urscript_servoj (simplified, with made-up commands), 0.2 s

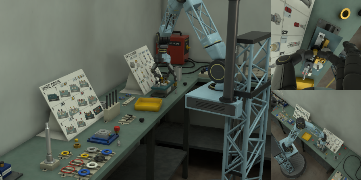R joints 3 28 -24 114 18 40 109, 601 -228 95, 1 0 -100, -85 -53 -1, 9, tips 0 -19 158, 30 96 176, 0 14 160, -30 95 176. Torso joints 480. Base. Camera -811 2098 809, 55 -78 -28, -82 -57 -1
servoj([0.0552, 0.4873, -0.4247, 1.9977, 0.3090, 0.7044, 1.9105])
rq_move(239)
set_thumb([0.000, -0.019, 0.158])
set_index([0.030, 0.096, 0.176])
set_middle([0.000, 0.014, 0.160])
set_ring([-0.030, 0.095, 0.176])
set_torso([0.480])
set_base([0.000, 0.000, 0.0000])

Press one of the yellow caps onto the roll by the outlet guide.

servoj([0.0543, 0.4867, -0.4277, 1.9967, 0.3066, 0.7081, 1.9125])
rq_move(255)
set_thumb([0.000, -0.007, 0.152])
set_middle([0.000, -0.006, 0.149])
set_base([0.000, 0.000, -0.0002])
